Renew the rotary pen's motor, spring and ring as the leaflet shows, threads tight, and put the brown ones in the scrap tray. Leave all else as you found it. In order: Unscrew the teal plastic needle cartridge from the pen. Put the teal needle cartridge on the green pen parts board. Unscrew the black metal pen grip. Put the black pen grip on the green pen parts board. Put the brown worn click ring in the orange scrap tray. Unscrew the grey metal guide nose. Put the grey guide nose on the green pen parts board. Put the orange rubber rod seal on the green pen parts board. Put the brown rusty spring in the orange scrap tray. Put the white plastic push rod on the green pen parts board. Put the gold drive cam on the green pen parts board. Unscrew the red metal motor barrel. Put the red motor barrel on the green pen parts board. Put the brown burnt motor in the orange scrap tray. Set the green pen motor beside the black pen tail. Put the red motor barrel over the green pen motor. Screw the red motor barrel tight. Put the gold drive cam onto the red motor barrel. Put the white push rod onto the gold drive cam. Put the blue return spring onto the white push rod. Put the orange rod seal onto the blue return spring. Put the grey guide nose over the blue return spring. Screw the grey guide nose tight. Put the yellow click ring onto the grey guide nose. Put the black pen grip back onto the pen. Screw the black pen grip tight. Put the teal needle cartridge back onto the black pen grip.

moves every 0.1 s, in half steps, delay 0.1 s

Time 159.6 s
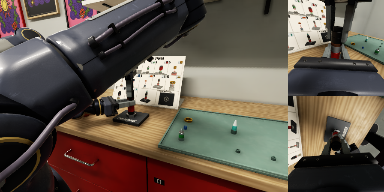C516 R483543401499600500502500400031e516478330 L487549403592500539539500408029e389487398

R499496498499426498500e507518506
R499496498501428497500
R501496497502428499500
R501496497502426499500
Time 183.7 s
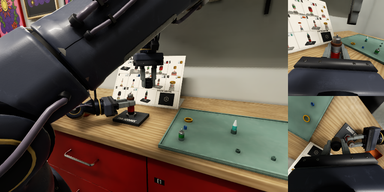C516 R508533395499600500405499468031e519469316 L487550403592501539539500408029e389487398

R589526474e529522475
R589530474
R584530473
R581532475
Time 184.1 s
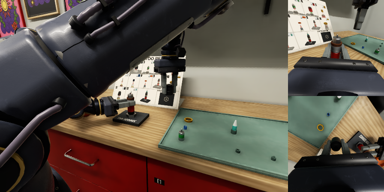C516 R528540390499600500405499468031e525473311 L487550403592501539539500408029e389487398

R581536477
R581540475e524536490
R578544474
R575546477
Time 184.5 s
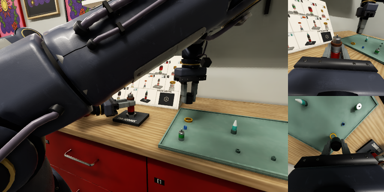C516 R546548384499600500405499468031e529479308 L487550403592501539539500408029e389487398

R572552480
R554552484
R538550486
R520540491
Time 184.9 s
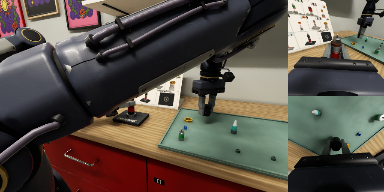C516 R560560380499600499405499468031e533487308 L487550403592501539539500408029e389487398

R507530497
R499514498
hold
hold
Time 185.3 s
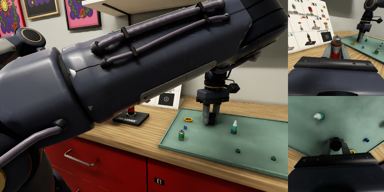C516 R562566380500600500405499468031e533489309 L487550403592501539539500408029e389487398

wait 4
R496496500
hold
hold
hold
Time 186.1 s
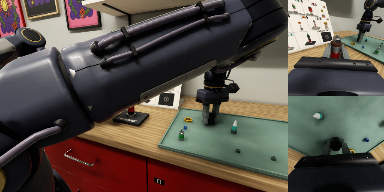C516 R562565380500600500405499468031e533489309 L487550403592501539539500408029e389487398

R497500499
R499502498
R499506498e504512500
R499506498
R497506499
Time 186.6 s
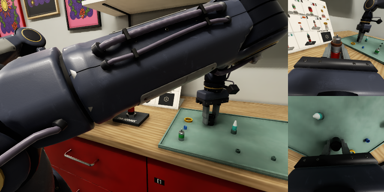C516 R562567380499600500405499468031e534490309 L487550403592501539539500408029e389487398

hold
R496500500
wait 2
R497500499500498500515
hold
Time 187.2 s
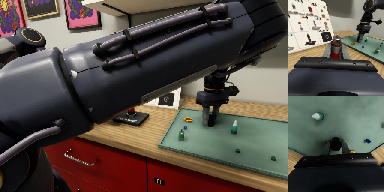C516 R562567380500600500405500468031e534491309 L487550403592501539539500408029e389487398

R497500499500500500500
hold
hold
hold
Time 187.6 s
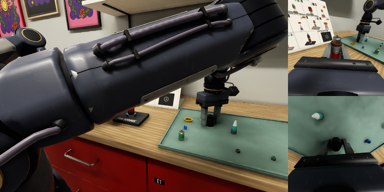C516 R562568380500600500405500468046e534491309 L487550403592501539539500408029e389487398

R497486499
R497466499
R497452499
R497448499
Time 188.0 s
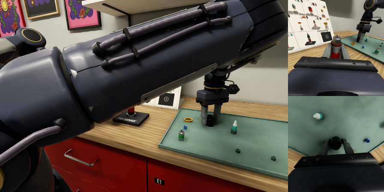C516 R562564380500600500405500468046e533488308 L487550403592501539539500408029e389487398

R498460496
hold
R497494499
hold
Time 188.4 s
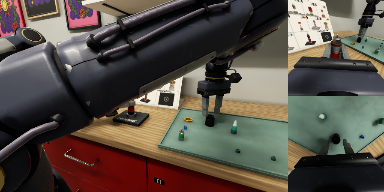C516 R562557380500600500405500468046e533486308 L487550403592501539539500408029e389487398

hold
R496486500500490500500
R489474500500480500500
R476460504502476499500
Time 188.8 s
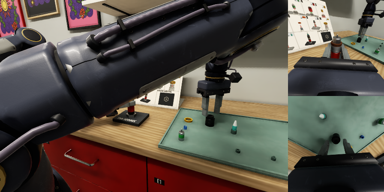C516 R562556380499600500407499464046e532485308 L487550403592501539539500408029e389487398

R460454508502476499500e490482498
R443452513500476500500
R429454517499476498500
R418456522499476498500
